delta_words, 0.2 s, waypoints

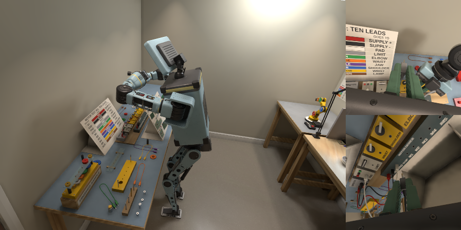R -271 804 1555, 33 85 -41, 78 0 63, 11. L -318 609 1452, -65 67 35, 37 -12 92, 11. Base. Camera 995, 4 49 87, 100 -8 0

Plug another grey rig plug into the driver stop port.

R right 3 down 43 away 8 ccw 1 close 11 L right 2 down 55 near 3 tipnear 1 ccw 1 tipright 2 close 11 B500500500
